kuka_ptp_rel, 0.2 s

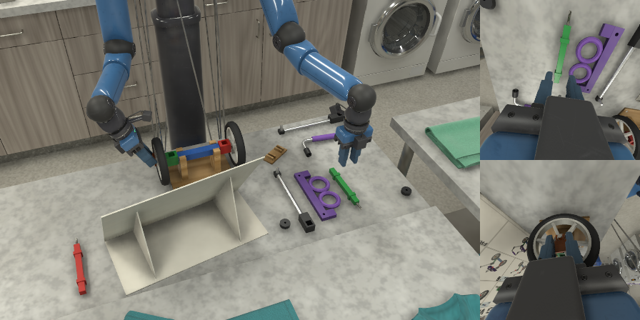R joints 14 -5 101 30 -97 74, 416 -188 101, 9 48 -87, -99 -7 -14, 23. L joints 18 31 60 0 -92 -12, 591 379 117, -1 0 -100, 10 -99 0, 28. Torso joints 777. Base. Camera 1489 -206 1062, -71 20 -68, 27 96 0

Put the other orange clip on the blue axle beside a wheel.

R: GRIP(38.0)
